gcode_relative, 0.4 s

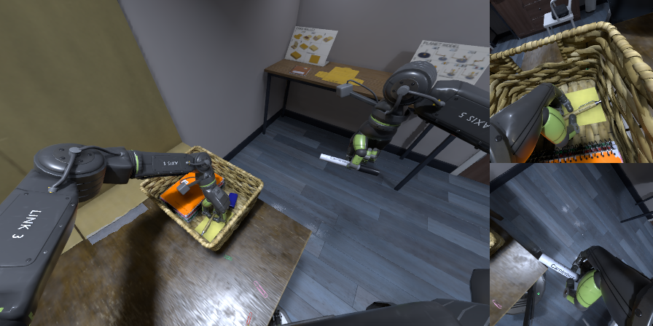R 372 -331 1002, -48 35 -81, 65 -48 -59, 3, tips 17 33 106, 19 58 108, 6 45 63, -10 43 56, -22 42 51. L 409 64 753, -17 33 -93, 52 83 20, 0, tips 19 -35 107, 19 -55 108, 7 -44 66, -10 -42 59, -21 -41 53. Base. Head -8 46. Camera 103 -13 1352, 69 -10 -72, -14 -99 0

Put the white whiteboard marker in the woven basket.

T1 G91 G1 X0.0 Y0.0 Z0.0 A0.0 B0.0 C0.0 S0.0
T2 G91 G1 X0.9 Y-0.9 Z0.9 A0.0 B0.0 C0.0 S3.3
T2 M100 (thumb) -0.2 7.2 1.8
T2 M100 (index) -1.1 -7.0 1.5
